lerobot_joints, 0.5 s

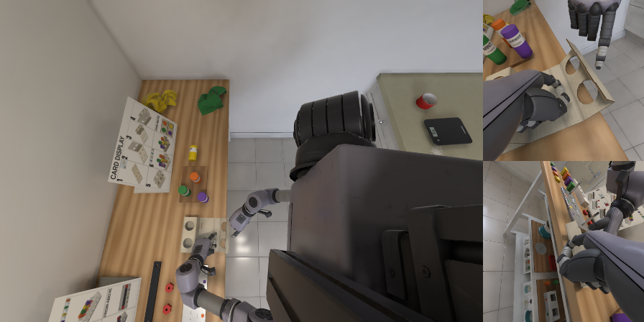R joints -34 -4 79 -120 34 64, 184 -68 904, 17 -2 -99, 47 88 6, 0, tips 33 78 94, 27 114 120, 5 40 64, -11 38 59, -27 36 54. L joints 1 -3 59 -153 69 94, 291 64 891, -27 14 -95, -17 97 19, 0, tips 33 -78 95, 27 -112 121, 5 -40 64, -11 -37 59, -27 -36 54. Torso joints 768. Base. Camera 168 -53 1854, 5 -33 -94, -99 -14 0
{"right_j1.pos": -33.8, "right_j2.pos": -4.2, "right_j3.pos": 79.5, "right_j4.pos": -120.0, "right_j5.pos": 34.1, "right_j6.pos": 64.3, "right_grip.pos": 0, "right_thumb_x.pos": 32.9, "right_thumb_y.pos": 77.7, "right_thumb_z.pos": 94.0, "right_index_x.pos": 26.8, "right_index_y.pos": 113.7, "right_index_z.pos": 119.7, "right_middle_x.pos": 5.0, "right_middle_y.pos": 40.2, "right_middle_z.pos": 63.9, "right_ring_x.pos": -11.2, "right_ring_y.pos": 37.5, "right_ring_z.pos": 58.8, "right_little_x.pos": -26.9, "right_little_y.pos": 36.4, "right_little_z.pos": 54.1, "left_j1.pos": 0.6, "left_j2.pos": -3.0, "left_j3.pos": 58.9, "left_j4.pos": -152.9, "left_j5.pos": 69.1, "left_j6.pos": 94.2, "left_grip.pos": 0, "left_thumb_x.pos": 32.9, "left_thumb_y.pos": -78.3, "left_thumb_z.pos": 94.8, "left_index_x.pos": 26.7, "left_index_y.pos": -112.4, "left_index_z.pos": 120.6, "left_middle_x.pos": 5.0, "left_middle_y.pos": -40.4, "left_middle_z.pos": 63.9, "left_ring_x.pos": -11.2, "left_ring_y.pos": -37.0, "left_ring_z.pos": 58.7, "left_little_x.pos": -26.9, "left_little_y.pos": -36.3, "left_little_z.pos": 54.2, "t1.pos": 768.2, "forward.pos": 0.0, "left.pos": 0.0, "turn_left.pos": 0.0}

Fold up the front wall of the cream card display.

{"right_j1.pos": -38.9, "right_j2.pos": -4.7, "right_j3.pos": 80.3, "right_j4.pos": -115.6, "right_j5.pos": 32.2, "right_j6.pos": 57.8, "right_grip.pos": 0, "right_thumb_x.pos": 32.9, "right_thumb_y.pos": 77.7, "right_thumb_z.pos": 94.0, "right_index_x.pos": 26.8, "right_index_y.pos": 110.7, "right_index_z.pos": 120.9, "right_middle_x.pos": 5.0, "right_middle_y.pos": 39.4, "right_middle_z.pos": 64.7, "right_ring_x.pos": -11.1, "right_ring_y.pos": 37.1, "right_ring_z.pos": 58.6, "right_little_x.pos": -26.9, "right_little_y.pos": 36.4, "right_little_z.pos": 54.1, "left_j1.pos": -6.0, "left_j2.pos": -4.2, "left_j3.pos": 65.7, "left_j4.pos": -156.3, "left_j5.pos": 69.4, "left_j6.pos": 95.3, "left_grip.pos": 0, "left_thumb_x.pos": 32.9, "left_thumb_y.pos": -78.4, "left_thumb_z.pos": 94.9, "left_index_x.pos": 25.7, "left_index_y.pos": -105.1, "left_index_z.pos": 122.9, "left_middle_x.pos": 5.0, "left_middle_y.pos": -40.6, "left_middle_z.pos": 63.7, "left_ring_x.pos": -11.0, "left_ring_y.pos": -37.1, "left_ring_z.pos": 58.6, "left_little_x.pos": -26.8, "left_little_y.pos": -36.3, "left_little_z.pos": 54.1, "t1.pos": 767.9, "forward.pos": 0.0, "left.pos": 0.0, "turn_left.pos": 0.0}
